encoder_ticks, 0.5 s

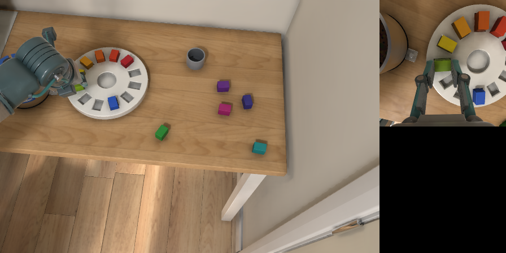R joints 35 86 76 86 16 -71 -62, 641 -348 45, 38 5 -93, 38 -92 10, 29. Torso joints 605. Base. Camera 185 -641 801, 43 -1 -90, 7 -100 4
2452,3031,76,86,2231,1245,1340,29,605,0,0,2048

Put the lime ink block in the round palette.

2452,3025,76,86,2228,1250,1339,48,605,0,0,2048
